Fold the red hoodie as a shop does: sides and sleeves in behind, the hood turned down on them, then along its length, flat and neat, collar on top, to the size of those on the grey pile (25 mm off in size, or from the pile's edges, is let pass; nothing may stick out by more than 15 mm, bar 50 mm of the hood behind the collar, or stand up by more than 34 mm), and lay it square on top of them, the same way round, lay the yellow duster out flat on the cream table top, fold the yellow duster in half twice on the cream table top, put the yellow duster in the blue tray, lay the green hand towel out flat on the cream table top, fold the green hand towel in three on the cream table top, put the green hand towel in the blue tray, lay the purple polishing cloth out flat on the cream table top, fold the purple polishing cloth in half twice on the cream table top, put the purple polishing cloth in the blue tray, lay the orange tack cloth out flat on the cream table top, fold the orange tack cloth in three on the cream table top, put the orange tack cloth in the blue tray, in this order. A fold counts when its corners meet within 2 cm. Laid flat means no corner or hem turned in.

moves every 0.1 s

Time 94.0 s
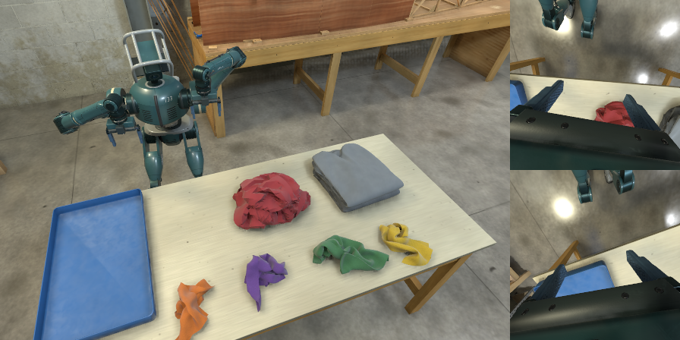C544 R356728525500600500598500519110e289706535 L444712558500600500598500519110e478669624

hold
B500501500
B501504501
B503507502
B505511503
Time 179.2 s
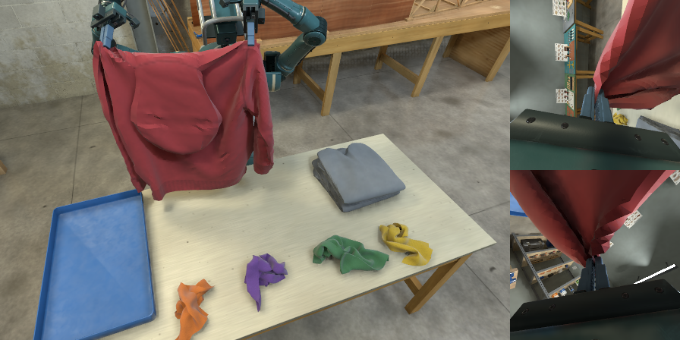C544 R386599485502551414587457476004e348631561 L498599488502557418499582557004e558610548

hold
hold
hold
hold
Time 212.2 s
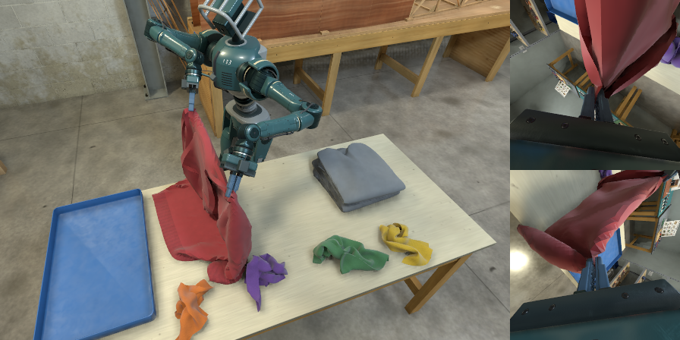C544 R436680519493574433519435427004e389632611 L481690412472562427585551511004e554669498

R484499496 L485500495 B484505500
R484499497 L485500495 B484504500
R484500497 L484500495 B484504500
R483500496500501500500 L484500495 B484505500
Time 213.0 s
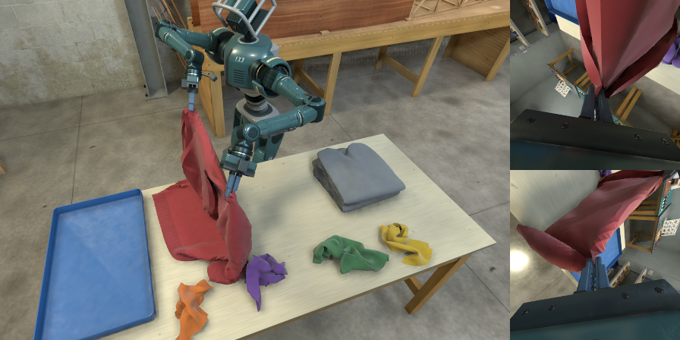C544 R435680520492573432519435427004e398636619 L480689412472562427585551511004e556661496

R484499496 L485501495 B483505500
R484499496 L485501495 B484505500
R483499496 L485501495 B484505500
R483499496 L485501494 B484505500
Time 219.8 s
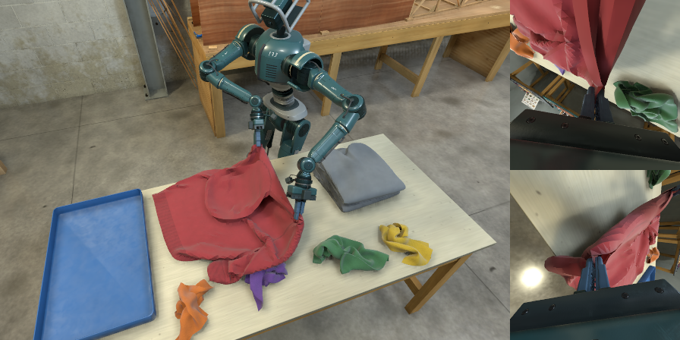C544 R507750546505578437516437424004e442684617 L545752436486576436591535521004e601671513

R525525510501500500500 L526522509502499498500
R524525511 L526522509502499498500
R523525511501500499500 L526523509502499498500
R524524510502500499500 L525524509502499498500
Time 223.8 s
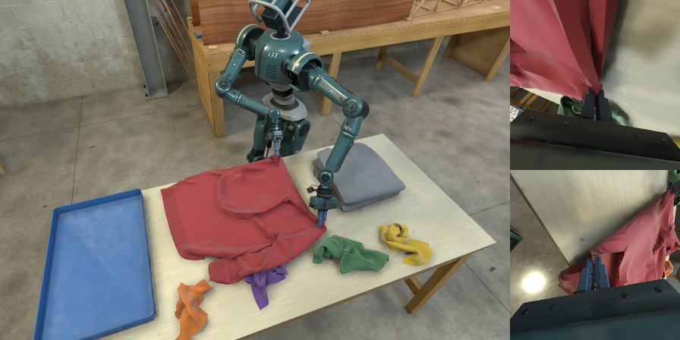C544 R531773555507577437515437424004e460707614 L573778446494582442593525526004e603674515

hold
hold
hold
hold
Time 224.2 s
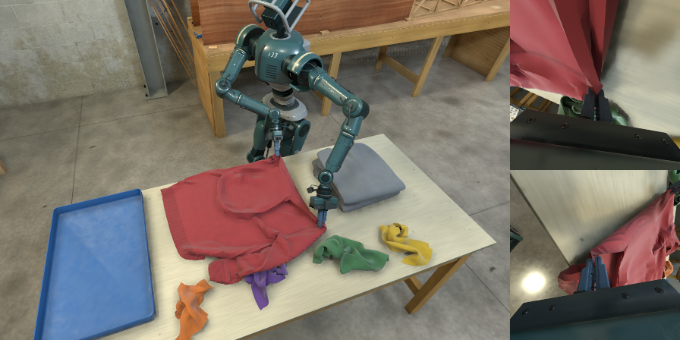C544 R531773555507577437515437424004e460707614 L573778446494582442593525526004e603674515

hold
hold
hold
hold
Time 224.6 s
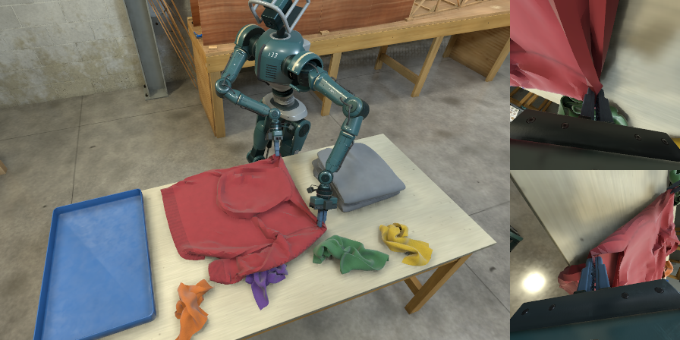C544 R531773555507577437515437424004e460707614 L573778446494582442593525526004e603674515

hold
hold
hold
hold
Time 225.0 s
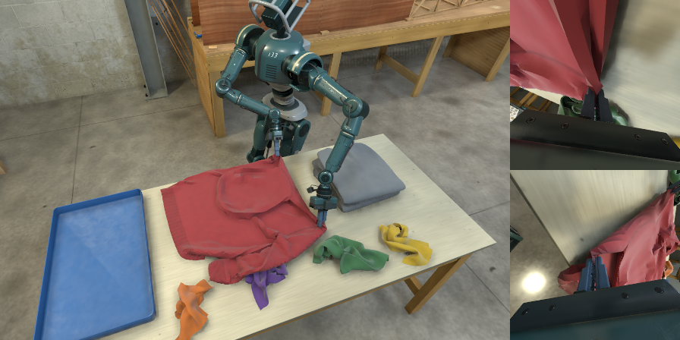C544 R531773555507577437515437424004e460707614 L573778446494582442593525526004e603674515

hold
hold
hold
hold
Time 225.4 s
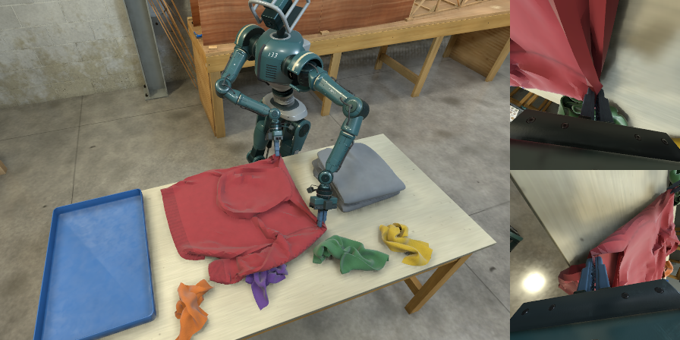C544 R531773555507577437515437424004e460707614 L573778446494582442593525526004e603674515

hold
hold
hold
hold
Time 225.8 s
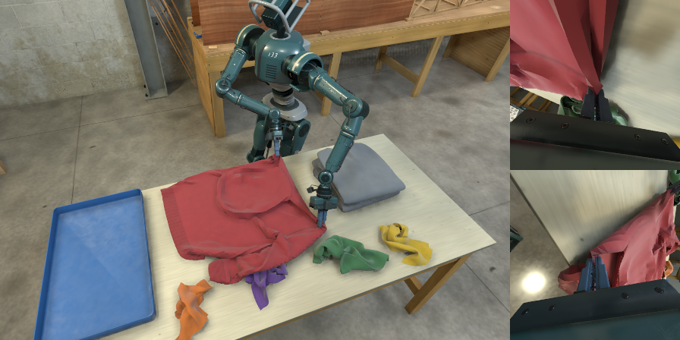C544 R531773555507577437515437424004e460707614 L573778446494582442593525526004e603674515

hold
hold
hold
hold
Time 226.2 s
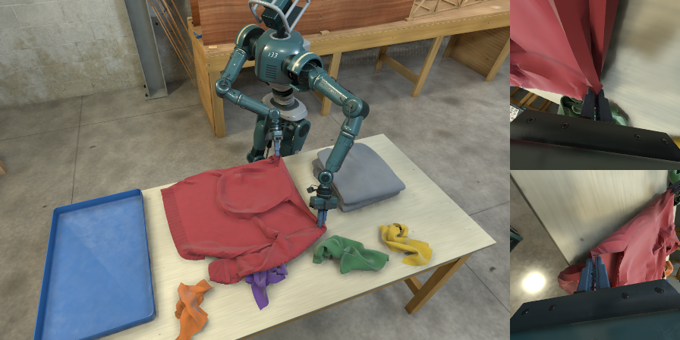C544 R531773555507577437515437424004e460707614 L573778446494582442593525526004e603674515

hold
hold
hold
hold
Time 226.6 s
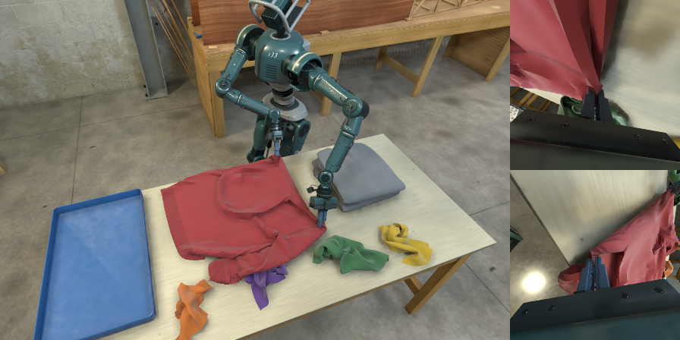C544 R531773555507577437515437424004e460707614 L573778446494582442593525526004e603674515

hold
hold
hold
hold
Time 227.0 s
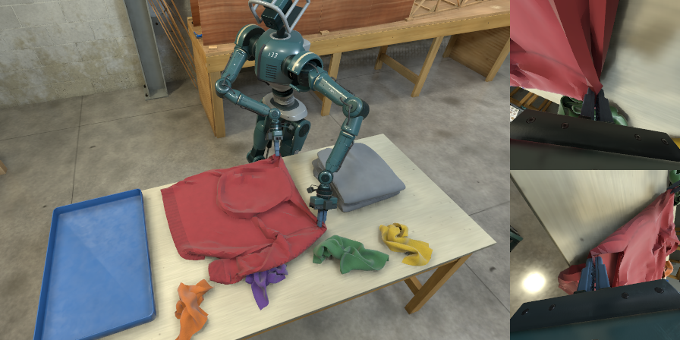C544 R531773555507577437515437424004e460707614 L573778446494582442593525526004e603674515

hold
hold
hold
hold
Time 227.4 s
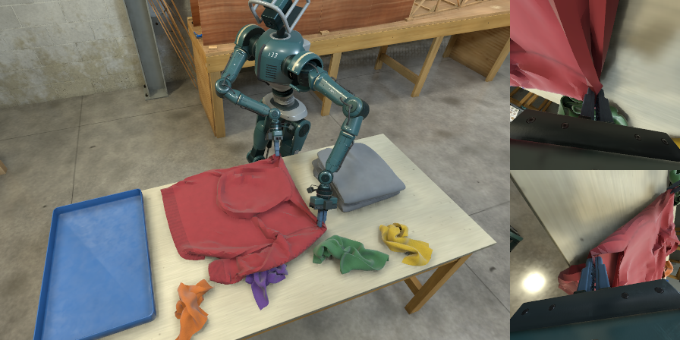C544 R531773555507577437515437424004e460707614 L573778446494582442593525526004e603674515

hold
hold
hold
hold
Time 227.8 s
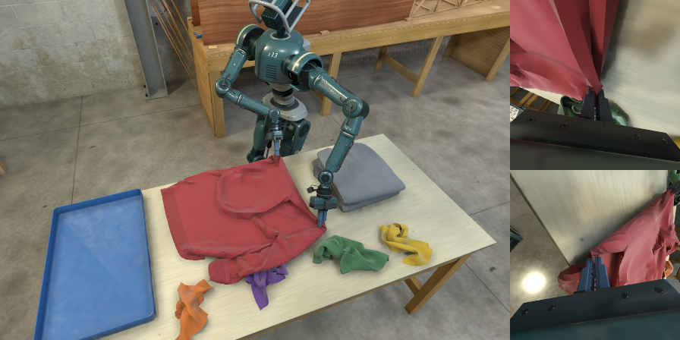C544 R531773555507577437515437424004e460707614 L573778446494582442593525526004e603674515

hold
hold
R500500498 L503500501
R497501488500500499500e501509506 L502500503
R494502478499500498500 L501500506
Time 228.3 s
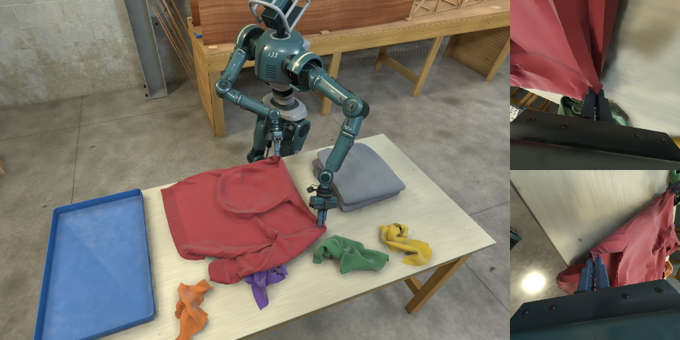C544 R531773553508577437515437424004e461708615 L573778447494582442593525526004e603673515

R492503473498499498500 L501501507
R492502471498499498500 L501501507
R492502472498500498500 L499501508
R493504474498500498540 L498501508501500500540
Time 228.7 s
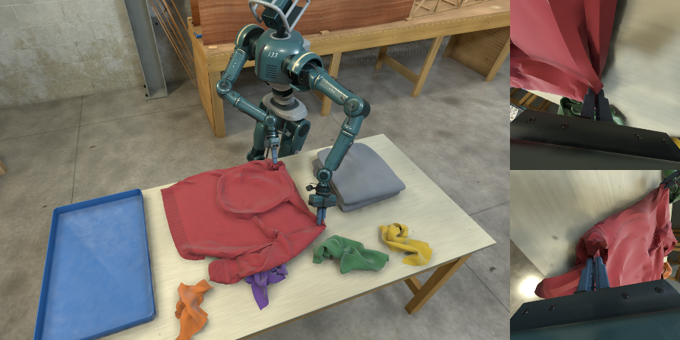C544 R528775541510576435513434426004e462708614 L573778450495581442593525526004e605673515

R496504484499499498540 L499500505501500500540
R498501495500500499540 L500500502500500500540
R499500499500500500534 L500500500500500500533
R500500500 L500500500
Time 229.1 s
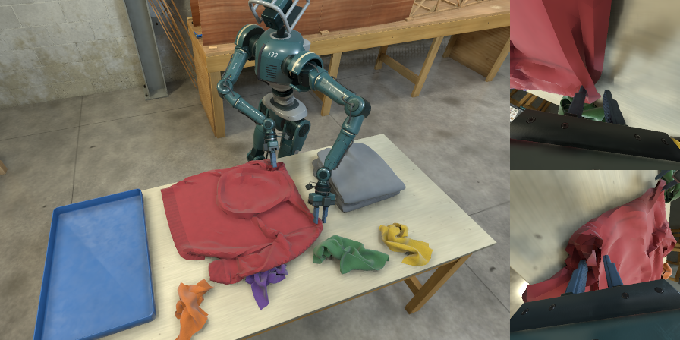C544 R527776536512575435513434426034e463707613 L573778451495582443593524526035e605673516

hold
hold
hold
hold
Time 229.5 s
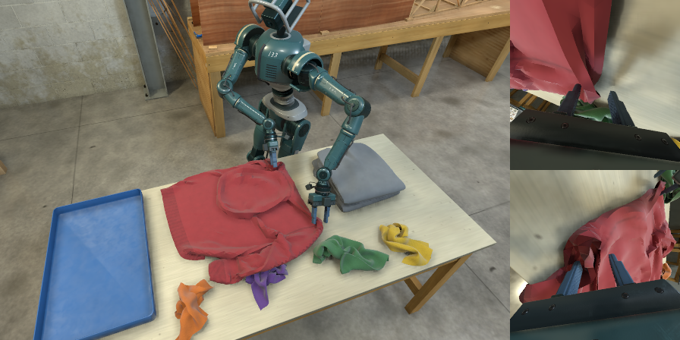C544 R527775536512575435513434426050e463707613 L572778451495582443593524526050e605673516

hold
hold
hold
R499498501 L499498501
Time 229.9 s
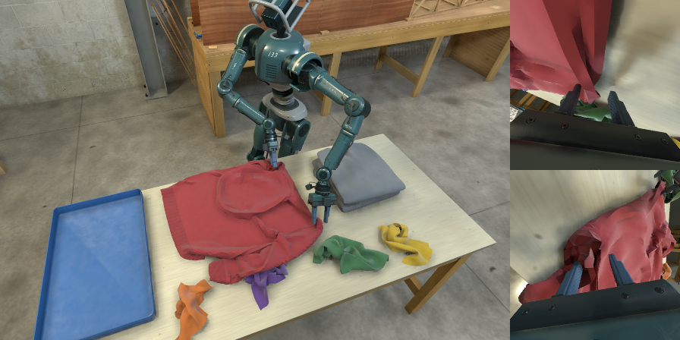C544 R527776536512575435513434426050e463707613 L572778451495582443593524526050e605673516

R495485506 L495486505
R492472511 L490472509
R492465513 L488465512
R493464513 L488466512
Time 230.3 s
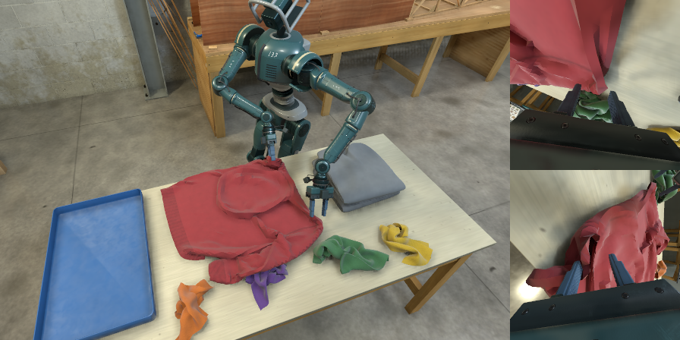C544 R524765540512575435513434426050e456702614 L569768455495582443593524526050e612670521

R493465513 L488467511
R491465512 L486468511
R489470510 L477473510503501504500
R488475507 L467478509505502507500
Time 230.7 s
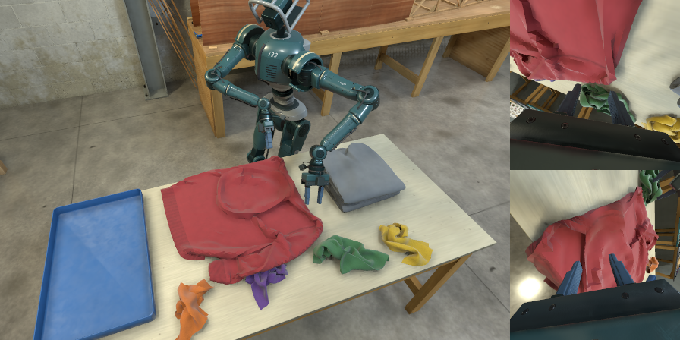C544 R520751545512575435513434426050e448694616 L563755459494582443593525526050e618668526

R486478506 L462480509506503508500
R485479506 L461481509507503509500
R485479506 L461480510507502509500
R486479506 L461479510507502508500
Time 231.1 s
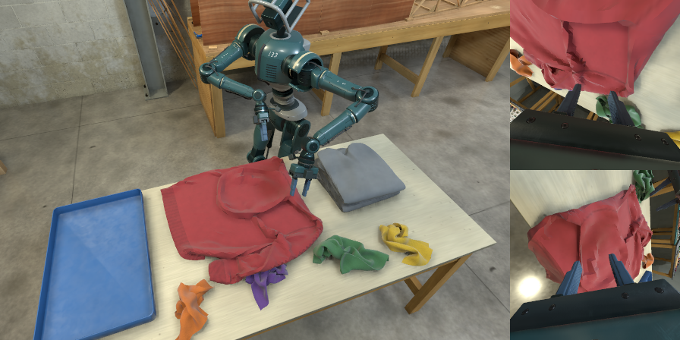C544 R513740549512575435513434426050e441687619 L544745464479586453590536526050e616668524

R487478506 L461479510507503508500
R487480506 L465481510506503508500
R492487503 L478488506504502505500
hold
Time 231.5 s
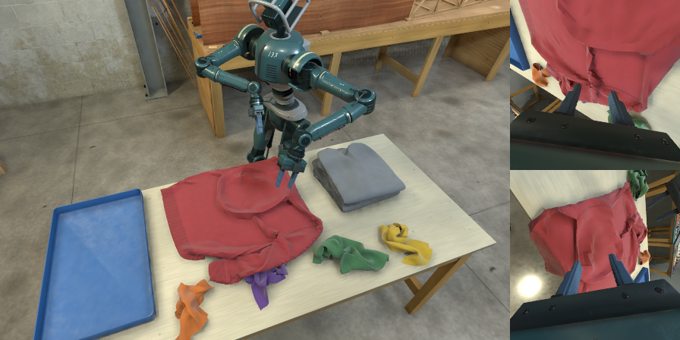C544 R508732551512575435513434426050e436682623 L530737467469587462587542526050e612669521

L500500500500500501500
hold
L500500500
hold
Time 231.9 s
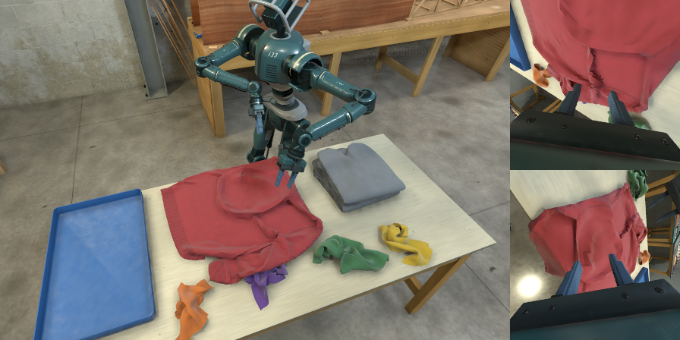C544 R508732551512575435513434426050e436682622 L530737467468587462586543526050e612669521

hold
hold
hold
hold
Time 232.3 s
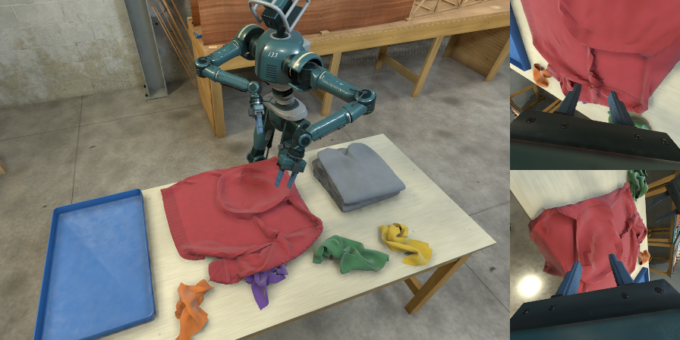C544 R508732551512575435513434426050e436682622 L530737467468587462586543526050e612669521

hold
hold
hold
hold
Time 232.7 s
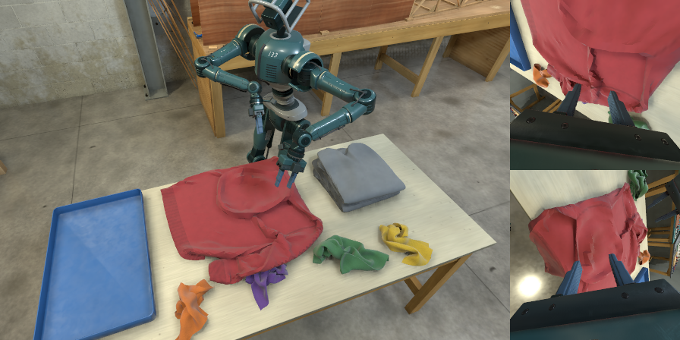C544 R508732551512575435513434426050e436682622 L530737467468587462586543526050e612669521

hold
hold
L497501501500500500495
L481506506502500499500
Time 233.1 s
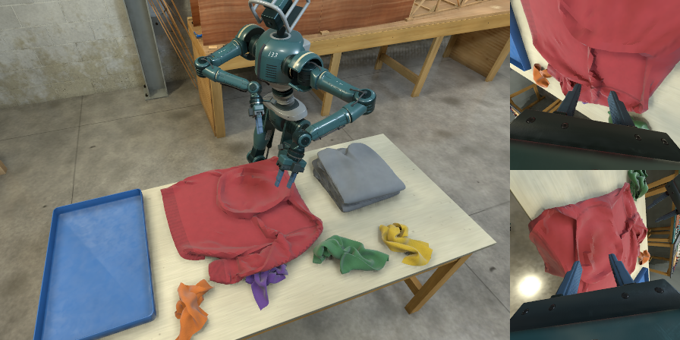C544 R508732551512575435513434426050e436682622 L530737467468587461586543526049e612669521

L464512511504501499500
L455514512505501499500
L455514512505500499500
L456513513505500500500
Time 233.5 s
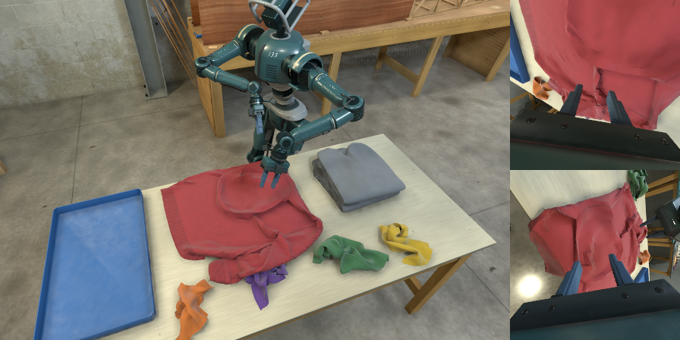C544 R508732551512575435513434426050e436682622 L511743472469590468587540528045e597671511

L456513514504501500500
L455514515504501499500
L455514514505501499500
L455515514505501499500
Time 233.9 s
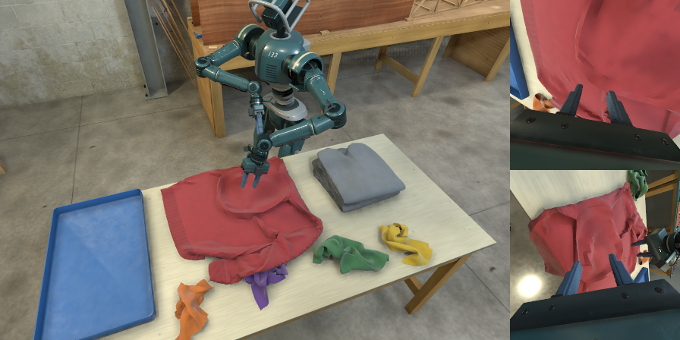C544 R508732551512575435513434426050e436682622 L491749478470592475588537530045e578675505

L456515514504501499500
L456514514504501500500e455507498
L459513513504501500500
L475507508503500500500
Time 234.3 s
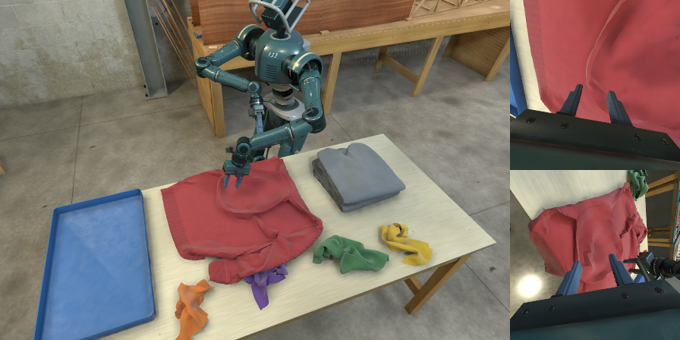C544 R508732551512575435513434426050e436682622 L474755483471594481589534531045e558679503

L492502503
hold
hold
L493514495503501494510
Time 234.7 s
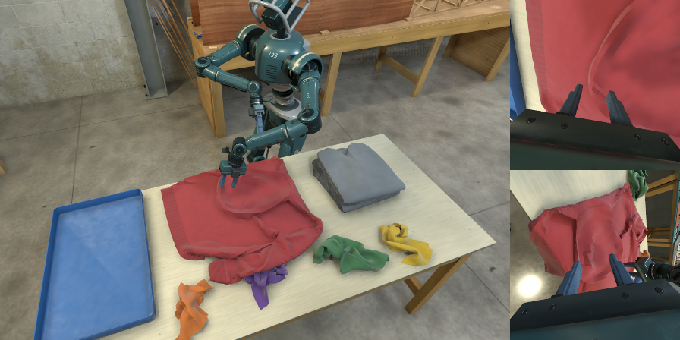C544 R508732551512575435513434426050e436682622 L470756485471594483589533532045e556680504

L487527492506501488500
L484530493507500487500
L485528494506500488500
L491525496503500492500
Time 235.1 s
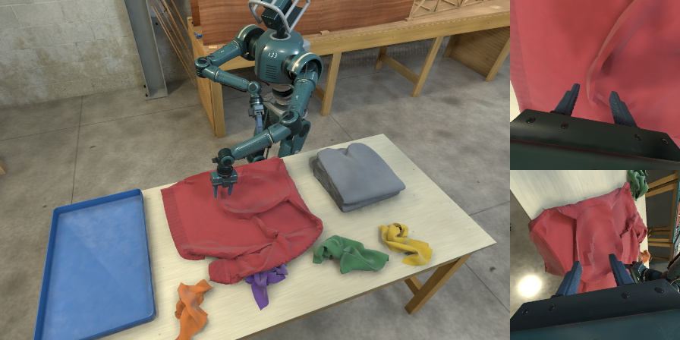C544 R508732551512575435513434426050e436682622 L463769481488599493593513533055e536687509

L496523498501500497500
R500500500 L500522498
L502521498
L502515499
